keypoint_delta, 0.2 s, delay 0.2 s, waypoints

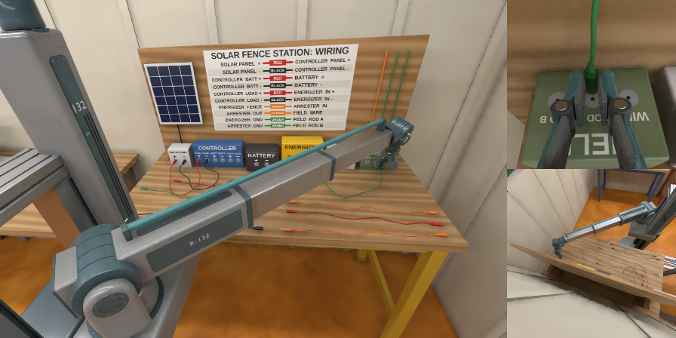R 535 613 937, 4 93 37, -99 0 12, 11. Base. Camera 673, -3 54 84, 100 5 0

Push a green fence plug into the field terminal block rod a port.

R502502506489500501511500499
